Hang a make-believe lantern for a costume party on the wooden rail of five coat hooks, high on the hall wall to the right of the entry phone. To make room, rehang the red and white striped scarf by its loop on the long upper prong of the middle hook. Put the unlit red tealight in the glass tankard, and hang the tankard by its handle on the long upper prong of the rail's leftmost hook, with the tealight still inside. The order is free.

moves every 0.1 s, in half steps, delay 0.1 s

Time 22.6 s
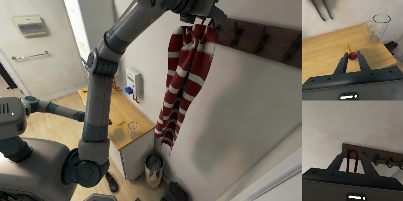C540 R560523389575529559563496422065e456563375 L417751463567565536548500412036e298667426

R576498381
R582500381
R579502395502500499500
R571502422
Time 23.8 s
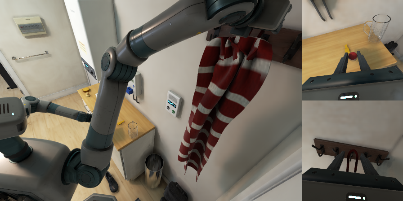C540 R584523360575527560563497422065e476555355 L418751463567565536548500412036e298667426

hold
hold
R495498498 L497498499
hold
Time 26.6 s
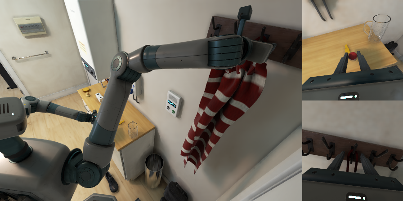C540 R599539372578510561562495422065e479564370 L417751463567565536548500412036e298667426

hold
hold
R497498497500500500522
hold
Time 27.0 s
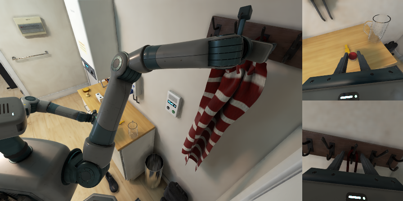C540 R600539372578510561562495422065e479564370 L417751463567565536548500412036e298667426

hold
hold
hold
hold
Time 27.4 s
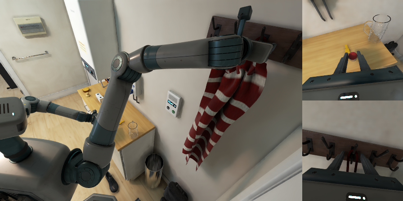C540 R600539372578510561562495422065e479564370 L417751463567565536548500412036e298667426

hold
hold
R493498494
R474498479
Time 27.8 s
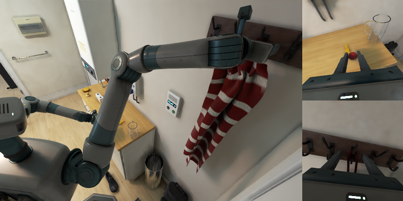C540 R599539372578510561562495422087e479564370 L417751463567565536548500412036e298667426

R452496459
R434496448
R426496442
R426494442
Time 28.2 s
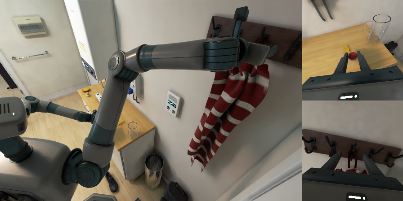C540 R594539368578510561562495422087e476563369 L418751463567565536548500412036e298667426

R430492447499502498526
R437488468505512491500
R441484490510522483500
R443482509515530474500
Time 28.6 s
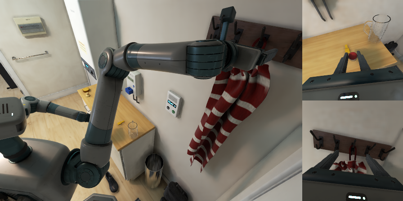C540 R583538359580508560560495420113e468560369 L417751463567565536548500412036e298667426

R442482518515534470500
R441486519516534467500
R440490512517534464500
R438498513519532464500
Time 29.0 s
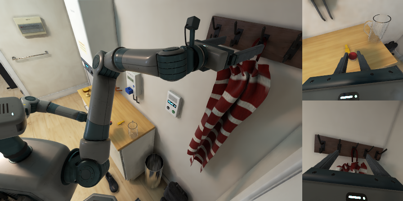C540 R574535362589491545545493411113e456570384 L417751463567565536548500412036e298667426

R438506518519530462500
R437516531518526460500
R437528546516522456500
R439544565514516455500
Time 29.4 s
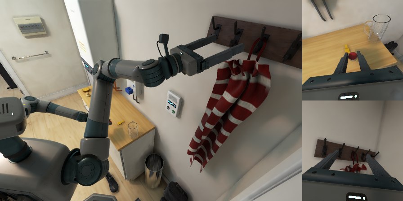C540 R564536365591468528528495404113e447589401 L417751463567565536548500412036e298667426

R443558581511512454500e499734590
R454572596507506460500e510744570
R466584604504502464500e516748548
R475594606502496469500
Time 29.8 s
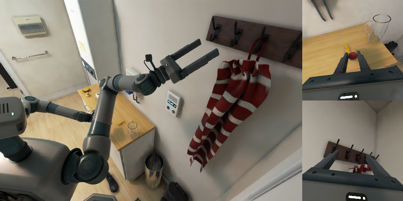C540 R554544378582445518519496402113e446622415 L417751463567565536548500412036e298667426

R482604601499490472500
R485610598499486477500
R486614595496484480500
R488616590495482483500
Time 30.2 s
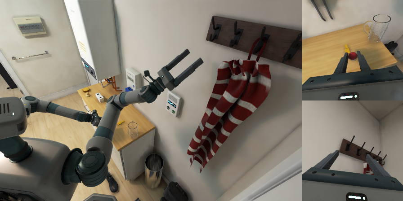C540 R551561395571433521522493403113e449658418 L417751463567565536548500412036e298667426

R488618585494480485500
R487622582492478486500
R482628580491476489500
R479630574488474492500
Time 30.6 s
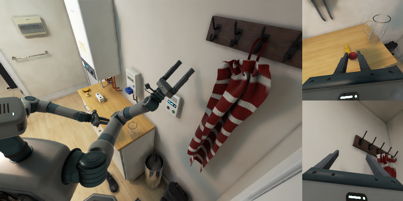C540 R549580410562428530531488406113e451688411 L417751463567565536548500412036e298667426

R477632568486472493500e517654402
R472634562485470495500e519646392
R468638557483468496500e516638385
R459640552481466497500
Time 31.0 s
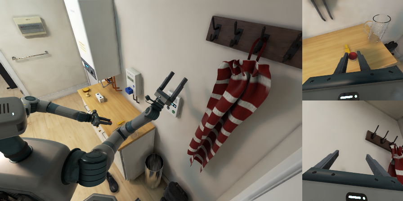C540 R545602422554428544544480413113e453714396 L417751463567565536548500412036e298667426

R453638548480466498500
R448638542477466501500
R446638536475464502500
R446642527474464505500
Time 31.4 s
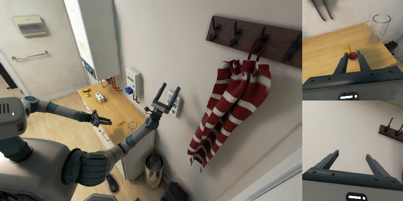C540 R538625431543433561559471425113e454733377 L417751463567565536548500412036e298667426

R448646522472462505500
R447648514470462506500
R443646509468462507500
R441642505466462508500
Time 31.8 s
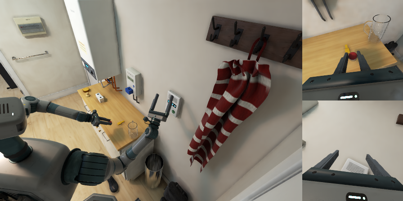C540 R530649436531445578574463444113e455745357 L417751463567565536548500412036e298667426

R441638505466462508500
R443634505465462510500
R443634505465462510500
R444630502465464510500
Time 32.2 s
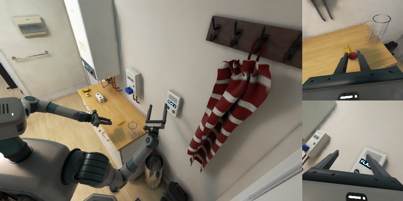C540 R520672437515462591585458469113e457752338 L417751463567565536548500412036e298667426

R445630497463464511500e527508426
R445626493463464511500
R446624490463464511500
R444622487464464513500
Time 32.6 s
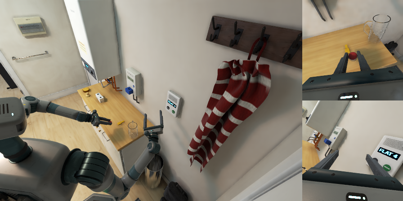C540 R512693437498482598592460495113e461754324 L417751463567565536548500412036e298667426

R445622482463466511500
R442620481462466512500
R442618481462466512500e536494463
R441616479462466512500
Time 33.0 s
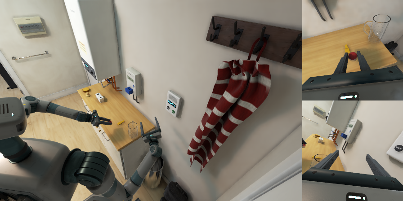C540 R503714435479501598593468520113e467754314 L417751463567565536548500412036e298667426

R442616477462466514500
R445612473462468512500
R444610471462468512500
R445608469462468512500
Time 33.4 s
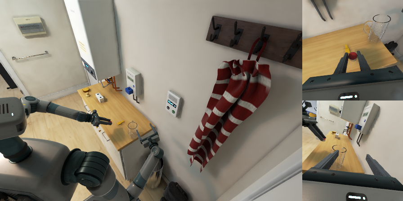C540 R495731433463517591589480540113e472753309 L417751463567565536548500412036e298667426

R445604469463468511504
R451582488473478509500e519494514
R459556511484488504500
R464538528
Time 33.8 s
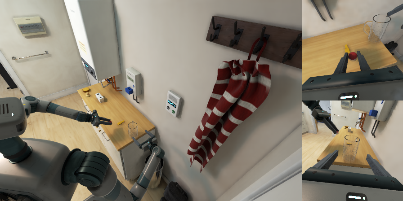C540 R485750428445532577581498559117e478751307 L417751463567565536548500412036e298667426

R467528534
R476518525
hold
hold
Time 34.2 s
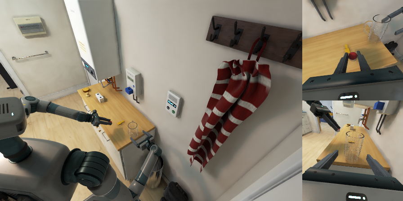C540 R480756433443534575579500561117e475752311 L417751463567565536548500412036e298667426

hold
R499498498
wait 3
R500498496
hold
